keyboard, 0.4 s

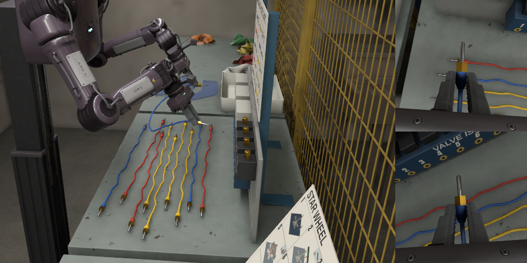R 2 613 1439, 54 84 -3, -34 19 -92, 14. L -2 567 1718, 55 84 -1, -2 0 -100, 14. Base. Camera 771, 1 42 91, 100 -2 0

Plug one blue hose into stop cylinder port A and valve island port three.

R> d53 f65 w40 i1 q12 l2 x14 L> d69 f5 w36 e2 x14
